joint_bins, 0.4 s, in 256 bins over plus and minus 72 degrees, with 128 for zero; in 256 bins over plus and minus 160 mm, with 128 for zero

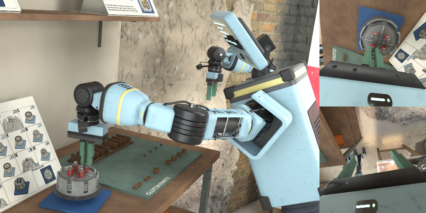R joints 139 70 -91 115 -74 105 -140, 417 -359 191, 0 0 -100, 11 -99 0, 100. L joints 145 76 -114 79 -84 95 103, 469 589 126, 0 0 -100, 98 20 0, 9. Torso joints 409. Base. Camera -226 1566 602, 42 -88 -24, -89 -45 9

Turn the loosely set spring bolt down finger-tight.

127 128 127 128 127 127 128 232 126 128 128 128 128 127 46 0 130 128 128 128
